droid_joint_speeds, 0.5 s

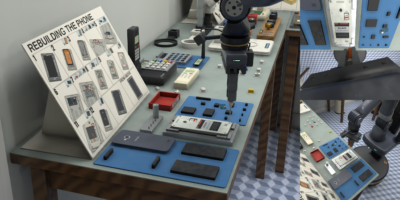R joints 0 18 100 0 62 -17, 427 1 100, 0 0 -100, 29 -96 0, 13. Torso joints 380. Base. Camera 254 1055 537, 32 -86 -39, -94 -34 -2

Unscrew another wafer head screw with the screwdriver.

[0.00, 0.01, -0.01, 0.01, 0.00, 2.08, 1.00, 0.000, 0.000, 0.000, 0.000]
